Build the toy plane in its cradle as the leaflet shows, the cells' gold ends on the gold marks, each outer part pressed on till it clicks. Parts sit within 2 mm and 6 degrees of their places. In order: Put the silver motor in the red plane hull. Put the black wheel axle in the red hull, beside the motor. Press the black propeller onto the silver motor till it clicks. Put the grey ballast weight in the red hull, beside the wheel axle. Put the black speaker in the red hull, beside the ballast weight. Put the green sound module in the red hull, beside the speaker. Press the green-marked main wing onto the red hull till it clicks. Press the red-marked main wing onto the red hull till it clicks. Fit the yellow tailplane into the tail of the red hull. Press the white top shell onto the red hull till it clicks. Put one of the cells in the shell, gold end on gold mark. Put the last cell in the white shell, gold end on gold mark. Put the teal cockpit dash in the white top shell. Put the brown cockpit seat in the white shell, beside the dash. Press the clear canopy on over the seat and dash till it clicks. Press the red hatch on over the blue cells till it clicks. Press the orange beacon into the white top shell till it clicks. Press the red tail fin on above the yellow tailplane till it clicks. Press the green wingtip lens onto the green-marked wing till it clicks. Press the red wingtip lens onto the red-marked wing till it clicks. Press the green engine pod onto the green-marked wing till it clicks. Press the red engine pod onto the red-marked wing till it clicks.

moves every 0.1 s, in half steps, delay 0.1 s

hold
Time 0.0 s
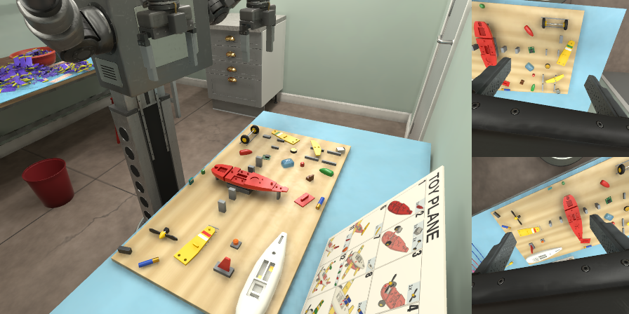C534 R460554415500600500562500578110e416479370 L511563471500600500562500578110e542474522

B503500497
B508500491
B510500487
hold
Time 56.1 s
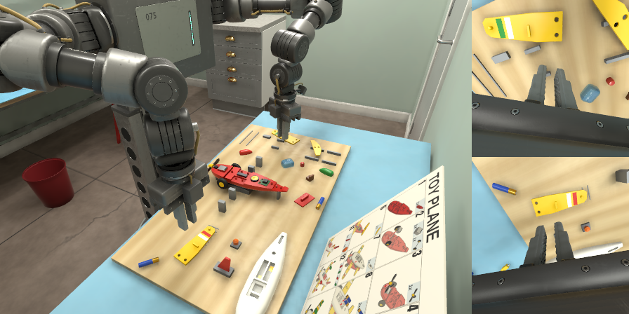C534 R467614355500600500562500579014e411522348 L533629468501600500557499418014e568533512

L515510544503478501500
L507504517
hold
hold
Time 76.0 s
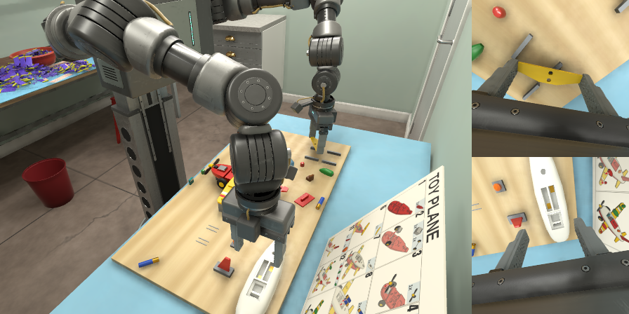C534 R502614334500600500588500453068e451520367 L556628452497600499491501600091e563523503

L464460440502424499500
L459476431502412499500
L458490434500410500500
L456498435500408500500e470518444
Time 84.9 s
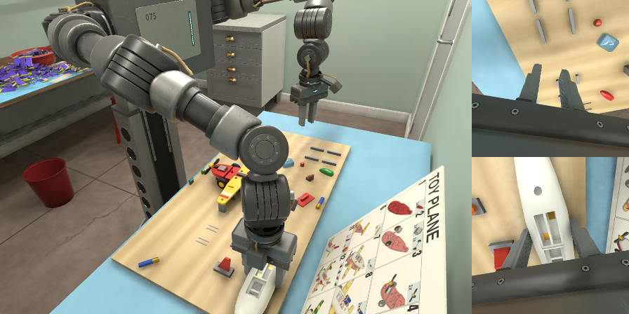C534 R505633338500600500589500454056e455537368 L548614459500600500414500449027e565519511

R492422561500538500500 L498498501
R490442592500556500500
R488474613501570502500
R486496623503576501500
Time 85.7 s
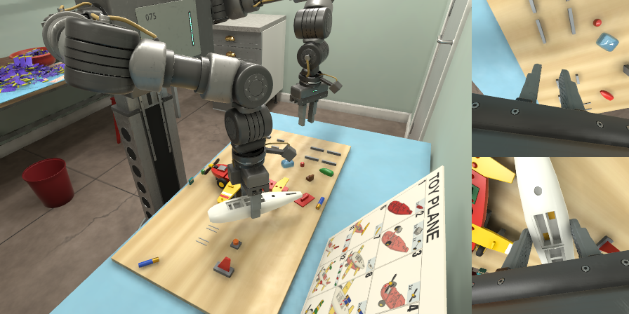C534 R499622380501600499516499401056e446529362 L548614459500600500414500449027e565518511

R491498623503578501500e541494530
R489500619501576502500e546496535
R489500608500570500500e543500534
R490502575502550499500e529502525
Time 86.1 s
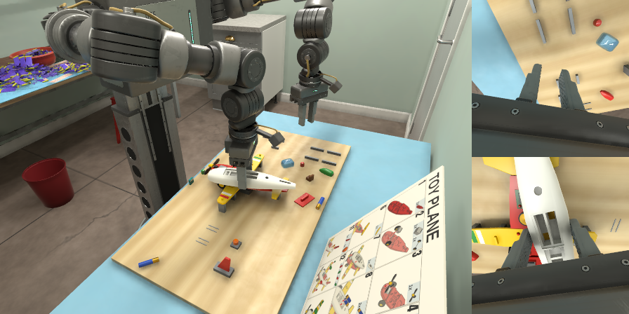C534 R497622404501600499463500407056e455528369 L548614459500600500414500449027e565518511

R495500546503528501500e522496520
R496500518501512502500e509492509
hold
hold
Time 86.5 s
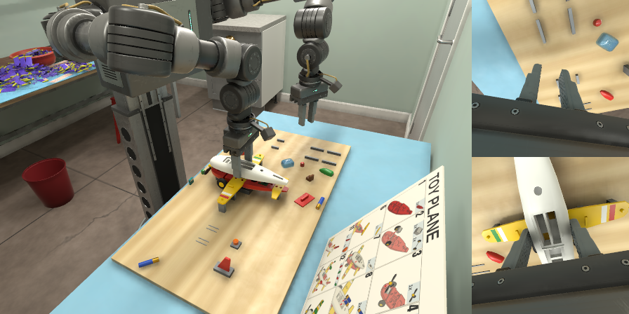C534 R496622410500600500451500413056e458528371 L548614459500600500414500449027e565519511

hold
R501504502
R501508502
R501512502
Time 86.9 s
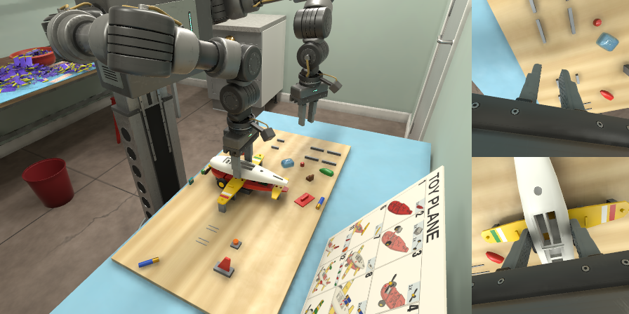C534 R497623411500600500451500413056e458528371 L548614459500600500414500449027e565519511

R501510502
hold
R500502500
hold
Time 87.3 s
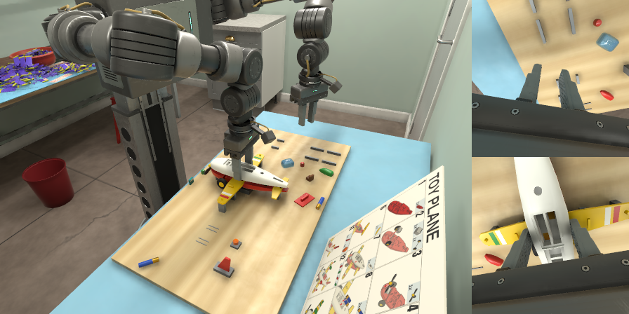C534 R497625411500600500452500413056e458529372 L548614459500600500414500449027e565519511

R498500501500502500500
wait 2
R500500500
R500502500
R500506500502498499500
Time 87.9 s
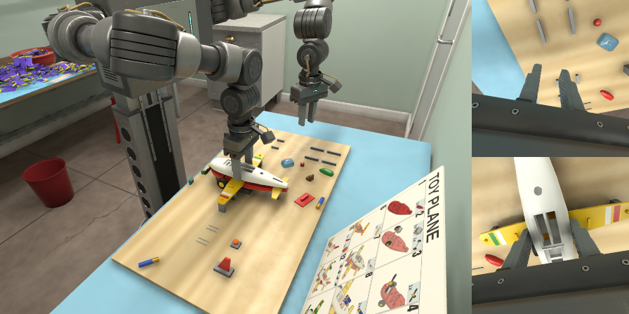C534 R497625411500600500451500413056e458529372 L548614459500600500414500449027e565519511

R500508500
R500508500
R498508501
R498506501
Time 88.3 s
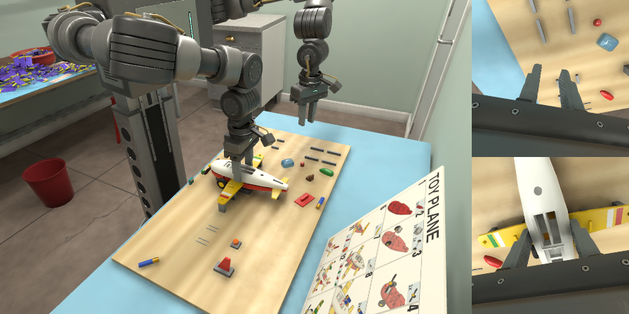C534 R497626411501600501451501413056e458531371 L548614459500600500414500449027e565519511

R498506501
R498506501
R498508501
hold
hold
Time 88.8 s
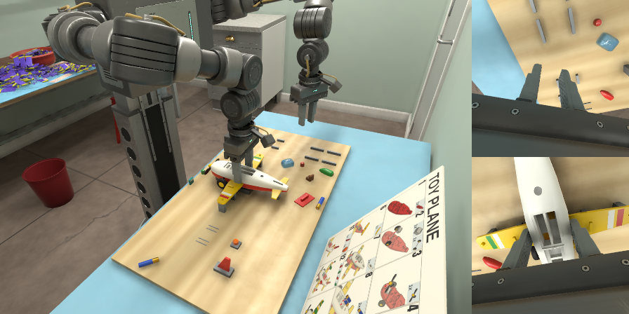C534 R497627411501600500451500413056e458531371 L548614459500600500414500449027e565519511

R498506501501500502514
R498500501501500502508
R498478501
R498450501
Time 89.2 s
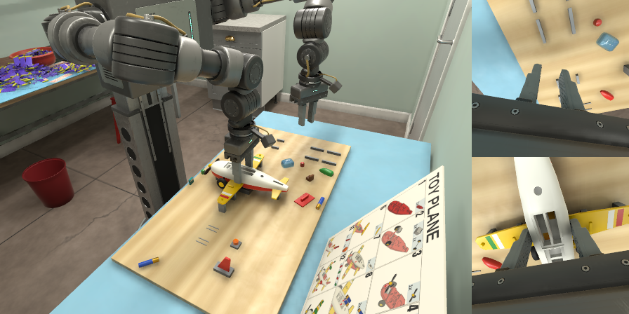C534 R497626411500600500451500413064e458530371 L548614459500600500414500449027e565519511

R498434496502502499500
R492434486500504500491e479440491
R482460453500512500500e462456475
R469484417500522500500e437480454
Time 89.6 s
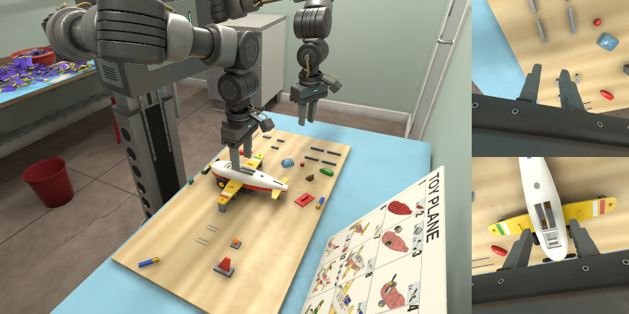C534 R495613407501600500448500415055e453520369 L548614459500600500414500449027e565518511

R456502388501530502500e419500441
R450502372501532502500e411500443
R447502367500534500500
R447500372500534500500
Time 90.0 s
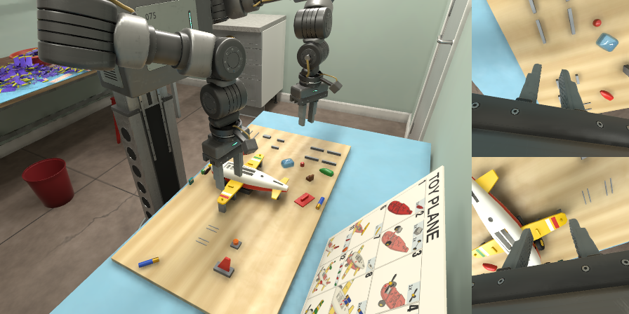C534 R485614381500600501430501429055e435520357 L548614459500600500414500449027e565518511

R448498378498532501500
R450496389498530501500
R464498420498522501500
R480500454500512500500
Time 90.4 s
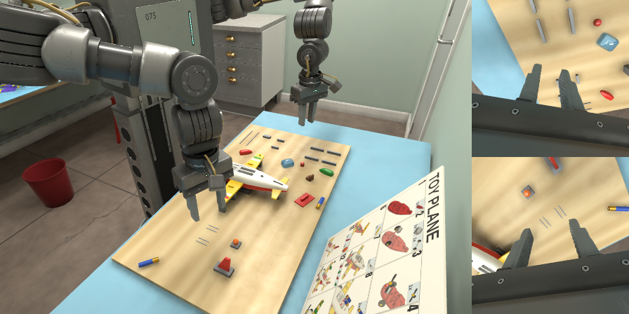C534 R476614359500600501417500445055e420521351 L548614459500600500414500449027e565518511

R494500480
hold
hold
hold
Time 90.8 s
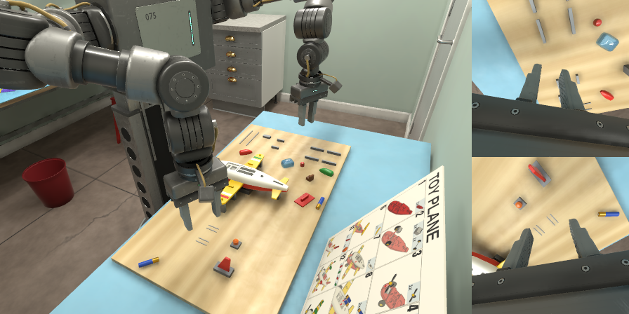C534 R475614357500600501416500446055e419522350 L548614459500600500414500449027e565518511

B500500499
B500500489
B500500472
R497500499500502500500 L499500498 B500500454
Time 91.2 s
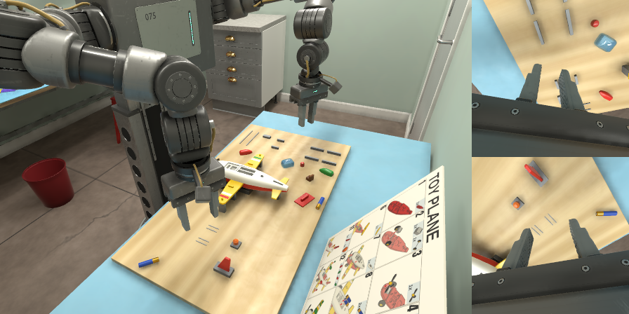C534 R470613355500600501414500449055e414522351 L547614455500600500412500452027e566518506

R494500497 L495498496 B500500444
L495498496500502500500 B500500443
R497500499 B500500453
B500500469
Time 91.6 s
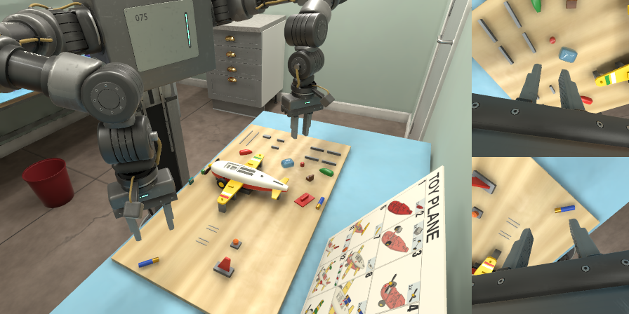C534 R445614349500600501407501464055e390522354 L537614435500600500406500467027e565518484

R505498504
R506498503 L505502504500498500500
hold
hold
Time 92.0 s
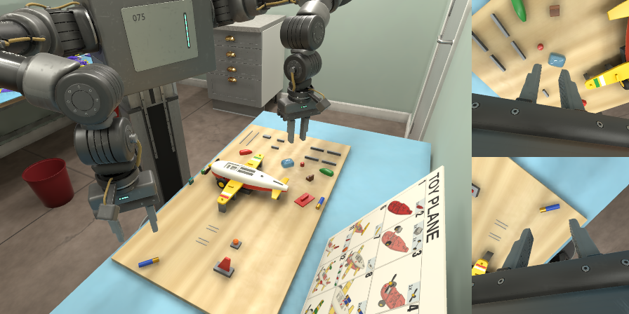C534 R443613349500600501406500465055e387522354 L537614434500600500405500468027e564518481

hold
L501500488500496500500
L507502471500488500527
L515508435500472500500
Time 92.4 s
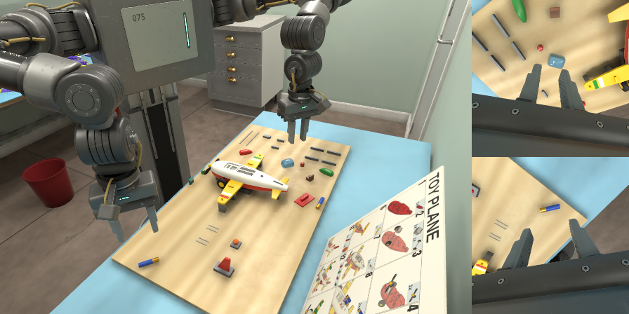C534 R443613349500600501406500465055e387522354 L537614431500600500406500465027e563519479

L521516403500458500500
L524536379500450500500
L528554370499446498500
L526560379499450498500
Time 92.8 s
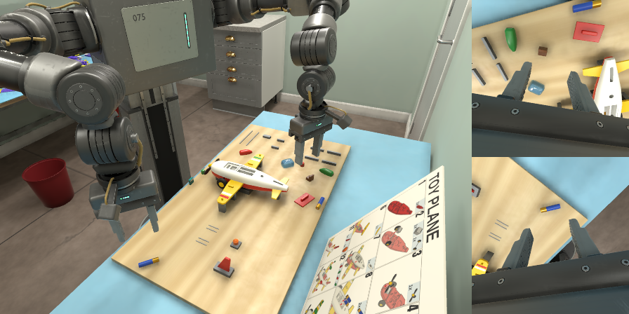C534 R443614349500600501406500465055e387522354 L542621408500600501424500436054e552528463

L521558391497454499500e404560409
L515544417497466499500
L510526447498478496500
L507514476498488496500
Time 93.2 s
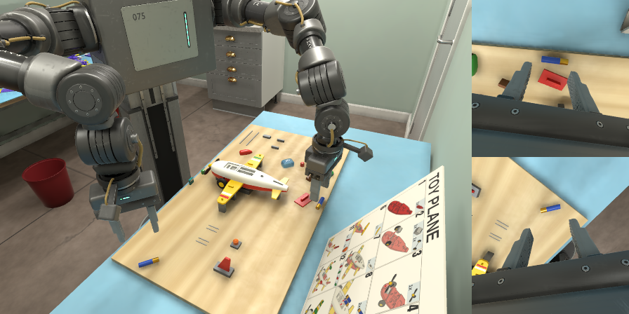C534 R443614349500600501406500465055e387521354 L546630391500600501442500418054e534539447

hold
hold
hold
L500504500498496501500
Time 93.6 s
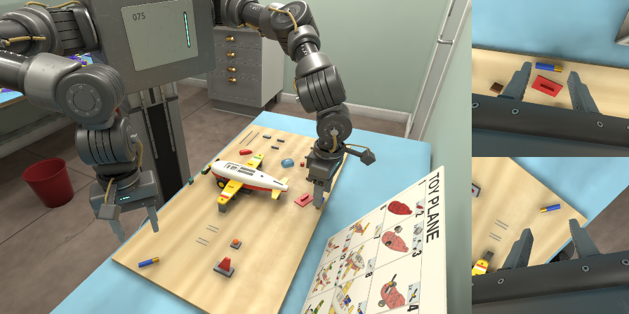C534 R443613349500600501406500465055e387521354 L546631390500600500444500417054e533540447

L499510503498494501500
L500518504500494500500
L500518504
L499514503
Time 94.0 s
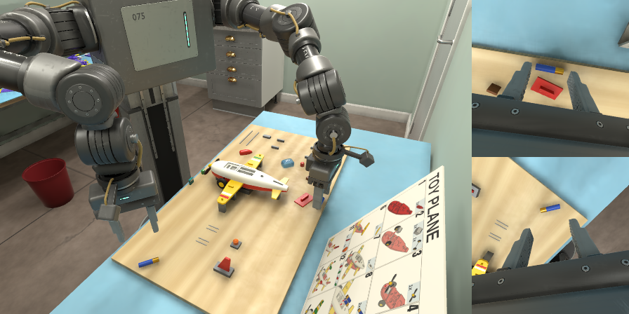C534 R443613349500600501406500465055e387521354 L546634390500600500447500415054e533542447

L499510503
hold
hold
L500500500500500500480
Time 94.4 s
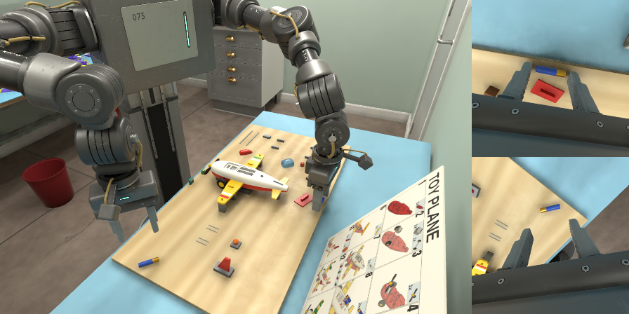C534 R443613349500600501406500465055e387521354 L546635390500600500447500415054e533543447

hold
hold
hold
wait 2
L500492500
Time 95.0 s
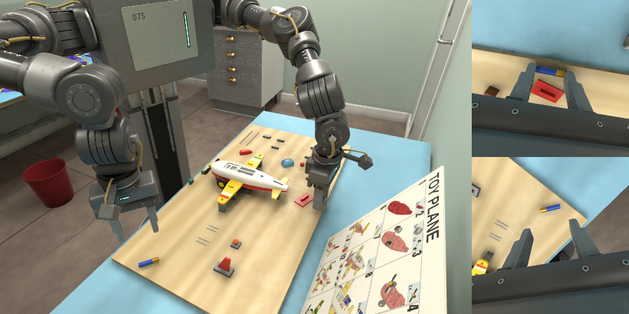C534 R443613349500600501406500465055e387521354 L546635390500600500447500415042e533543447

L496482502500502500500
L484460508500516500500
L466444516500532500500
L438434528501558502500
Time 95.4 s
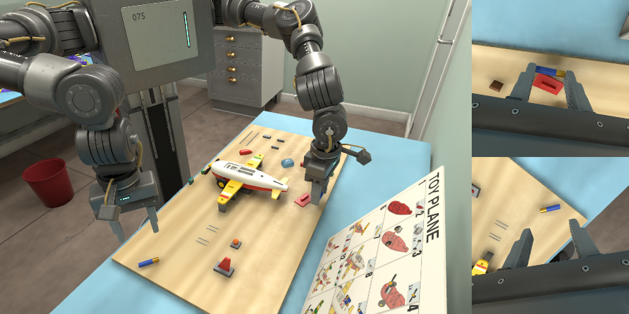C534 R443614349500600501406500465055e387521354 L543628392501600499438500422042e537536450

L414438539501578502500
L403452543501590502500
L399470545501594502500
L399486545503596501500
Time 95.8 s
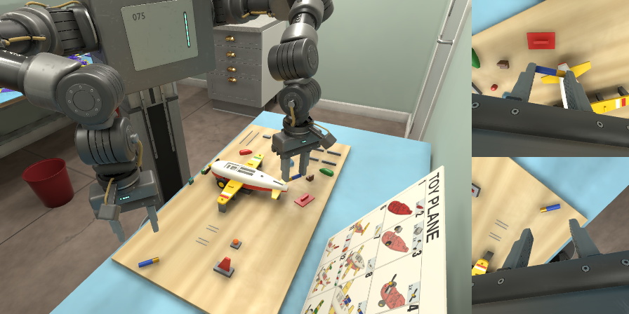C534 R443613349500600501406500465055e387521354 L524618400500600499404500472042e541523454

L401492544501596502500
L404498545501592502500e474470489
L412498543500582500500e470474486
L436500532500558500500e473482487
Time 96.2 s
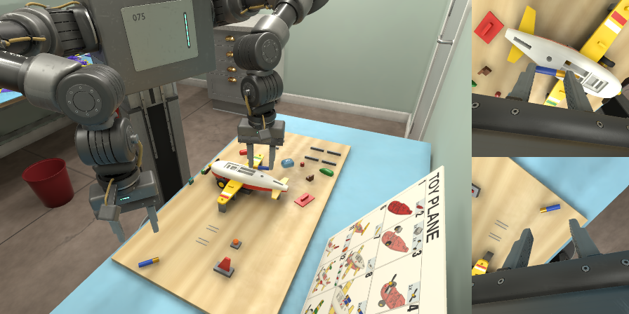C534 R443614349500600501406500465055e387522354 L504617409500600500407500536042e536517452

L464498517501534502500
hold
L498500501500504500500
L502500499500500500500
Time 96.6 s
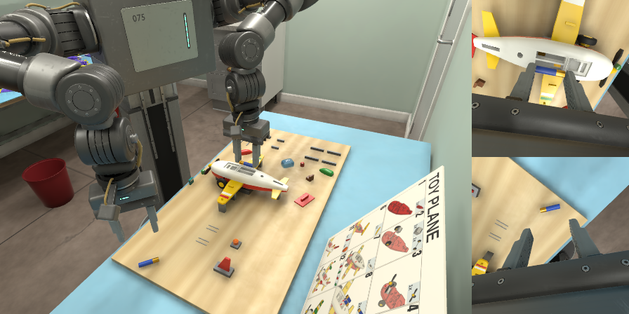C534 R443614349500600501406500465055e387522354 L499617411500600500413500550042e534515451

L500500500
hold
hold
L502504499
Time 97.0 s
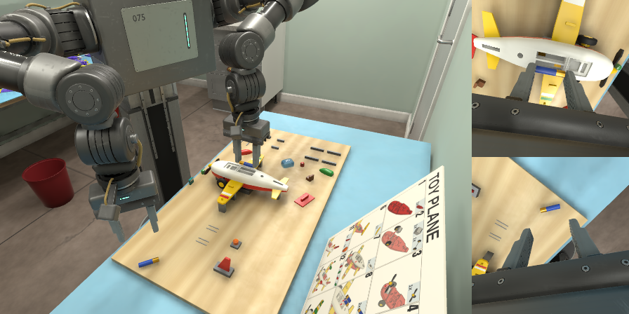C534 R443613349500600501406500465055e387522354 L499617411500600500413499550042e534515451

L502508499499498498500
L502512499
L502512499
hold
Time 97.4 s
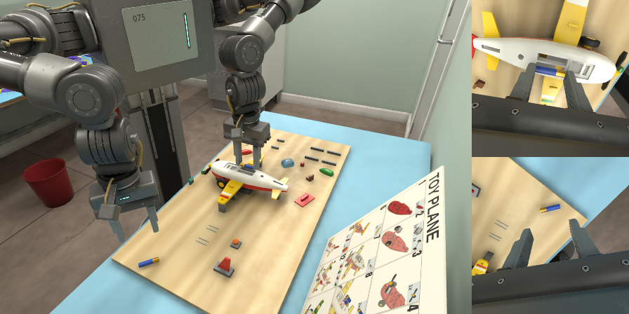C534 R443613349500600501406500465055e387522354 L500619411500600500413500549042e534517450

hold
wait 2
L498502501
hold
L500504500
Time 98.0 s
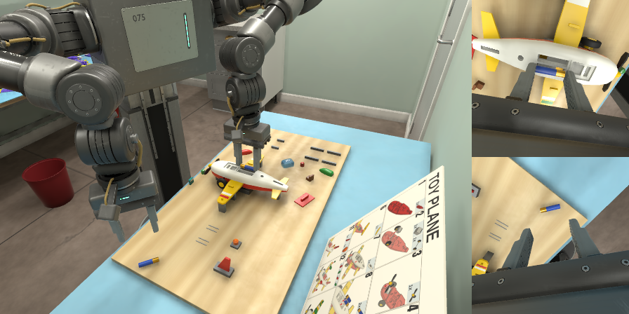C534 R443613349500600501406500465055e387522354 L500620411500600500413500549042e534517450

L500504500
L500504500
L500504500
hold
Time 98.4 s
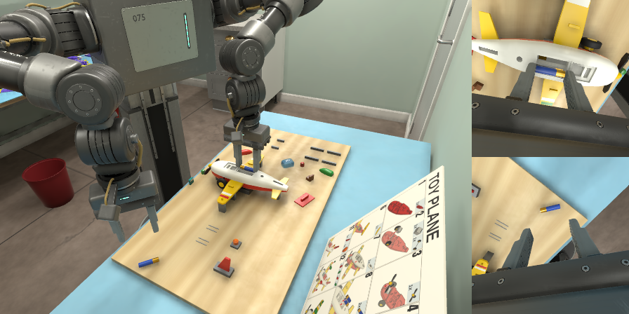C534 R443613349500600501406500465055e387522354 L500621411500600500413500549042e534518450

L500504500
hold
L501504502
L500504500
